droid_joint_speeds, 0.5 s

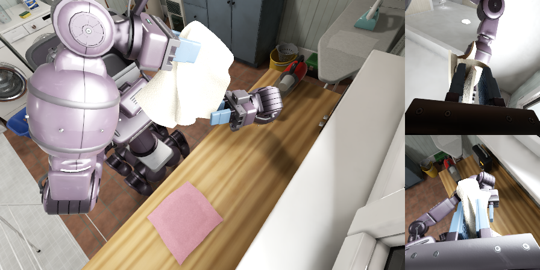R joints 158 48 -42 74 -74 86 -168, 620 29 605, 31 78 -54, 93 -37 0, 12. L joints 105 42 -11 93 145 -66 142, 649 43 421, -48 -86 19, 88 -48 6, 24. Torso joints 77. Camera 879 -204 820, -43 37 -82, 76 64 -11

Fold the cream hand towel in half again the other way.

[0.00, 0.00, 0.00, 0.00, 0.00, 0.00, 0.00, 0.90, 0.00, -0.02, -0.01, 0.03, -0.01, 0.04, 0.00, 0.80, 0.000]
